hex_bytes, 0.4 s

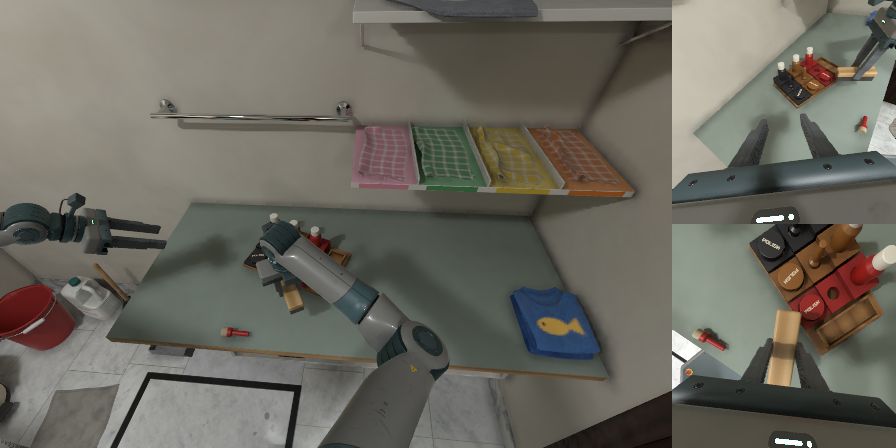R -151 737 488, -8 98 19, 92 0 39, 41. L -511 614 581, 63 65 44, 57 0 -82, 60. Base. Camera 834, -2 71 71, 100 3 0

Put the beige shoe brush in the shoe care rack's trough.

7E99CF7D375E7FBB01C19800800800800800800884800800800
